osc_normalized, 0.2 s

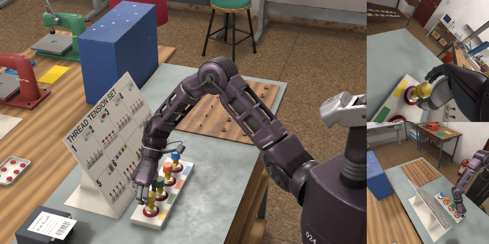R 326 -471 87, 0 0 -100, 84 54 0, 45, tips 12 10 104, 19 68 105, 5 68 105, -8 34 55, -18 33 50. Base. Camera 860 538 1127, -45 -69 -57, -83 56 -2

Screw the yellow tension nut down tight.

[-0.004, -0.004, -0.002, -0.006, -0.003, 0.622, -0.14, 0.000, 0.000, 0.000, 0.000, 0.000, 0.000, 0.000, 0.000, 0.000, 0.000, 0.000, 0.000, 0.000, 0.000, 0.000, 0.000, 0.000, 0.000]
